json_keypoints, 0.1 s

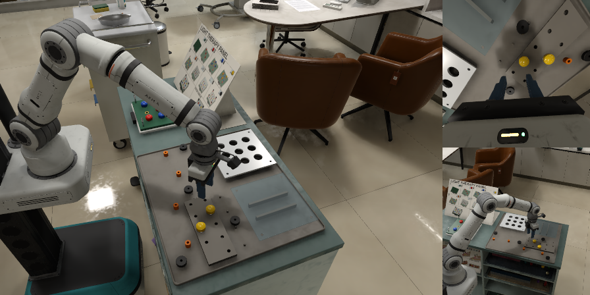R 553 -318 84, 0 0 -100, -59 -81 0, 42. Base. Camera 452 -918 781, 18 73 -66, 97 -22 1
{"arm": {"points": [553.3, -318.3, 204.4, 571.0, -292.7, 84.4, 534.5, -343.0, 84.4]}, "base": [0.0, 0.0, 0.000]}

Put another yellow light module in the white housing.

{"arm": {"points": [557.6, -345.6, 194.1, 575.5, -320.8, 74.0, 539.0, -371.0, 74.2]}}
